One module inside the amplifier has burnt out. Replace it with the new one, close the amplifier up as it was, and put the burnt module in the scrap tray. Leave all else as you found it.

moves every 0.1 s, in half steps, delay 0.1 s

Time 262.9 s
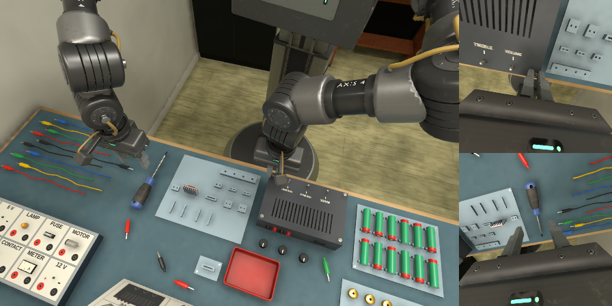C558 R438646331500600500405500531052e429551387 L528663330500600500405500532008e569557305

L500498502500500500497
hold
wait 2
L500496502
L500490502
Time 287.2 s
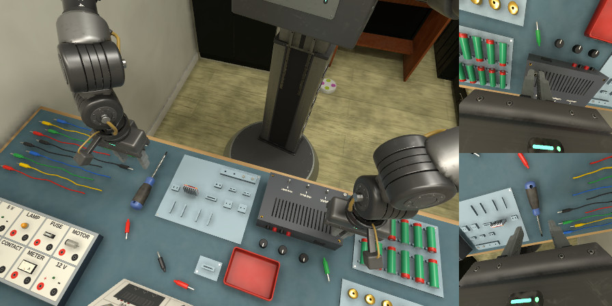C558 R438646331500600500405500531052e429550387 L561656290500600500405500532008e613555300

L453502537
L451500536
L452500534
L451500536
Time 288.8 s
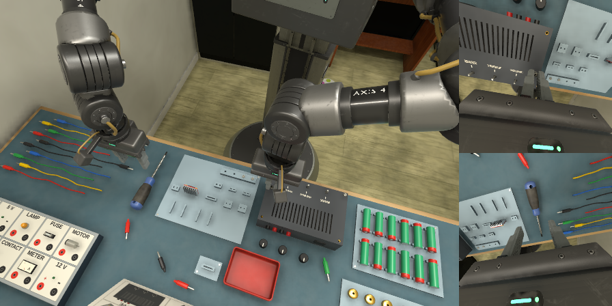C558 R438646331500600500405500531052e429550386 L524657320500600500405500532008e576557302

L451502538
L451502538
L451500538
L451500538e445500526
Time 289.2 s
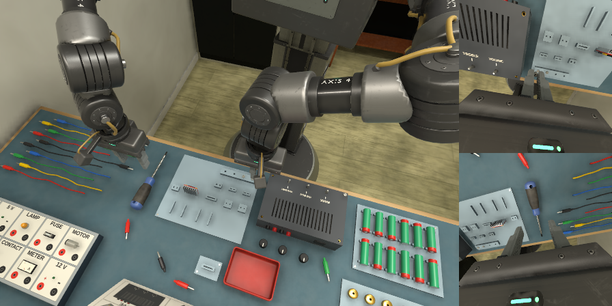C558 R438646331500600500405500531052e429550386 L515658327500600500405500532008e565559306

L451500538
L453502539
L457506535
L466518528
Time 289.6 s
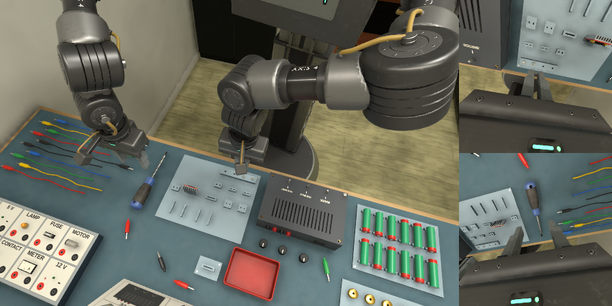C558 R438646331500600500405500531052e429551387 L507658334500600500405500532008e555559311

L476528519
L485542508
L492550501
L498550500
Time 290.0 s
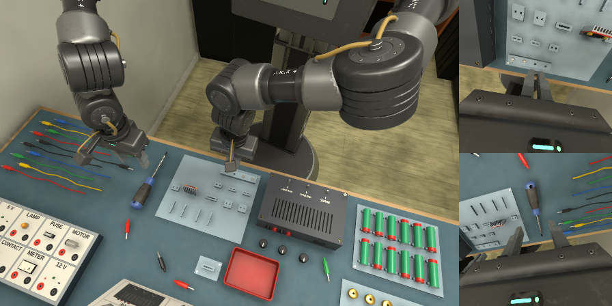C558 R438646331500600500405500531052e429551387 L501664338500600500405500532008e549564315

L500542500
L502532500
L502522500
L502512500
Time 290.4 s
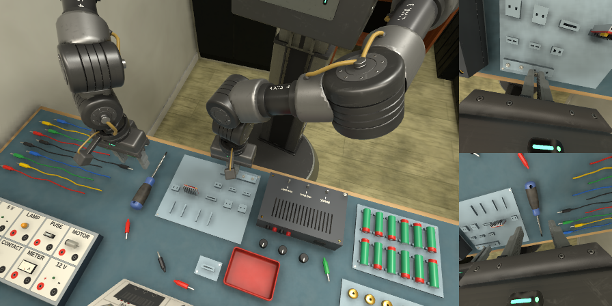C558 R438646331500600500405500531052e429551387 L501672338500600500405500532008e548571316

hold
hold
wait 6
L500500498
L502500498
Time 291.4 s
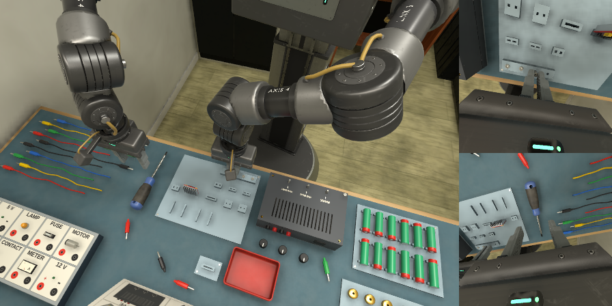C558 R438646331500600500405500531052e429551387 L501673338500600500405500532008e548572316

L502502498
L502506500
L500508500
L502508502
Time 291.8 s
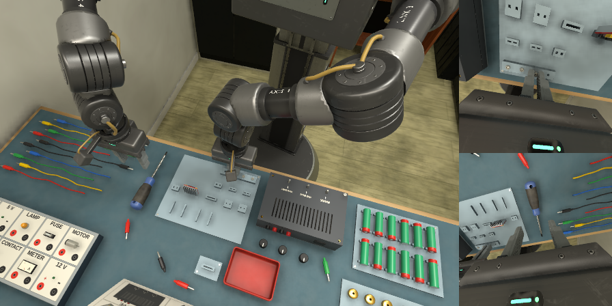C558 R438646331500600500405500531052e429551387 L501674338500600500405500532008e548572316

L502508502
L502508502
hold
L500502500
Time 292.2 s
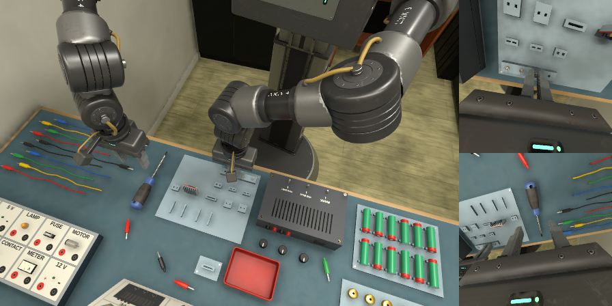C558 R438646331500600500405500531052e429551387 L502675338500600500405500532008e548573316

hold
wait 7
L500500500500500500511
hold
hold
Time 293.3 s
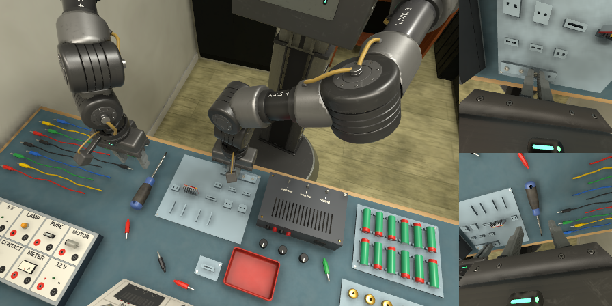C558 R438646331500600500405500531052e429551387 L501676338500600500405500532016e548574316

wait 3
L502484500
L502468500e498470498
L500446500
L500436502
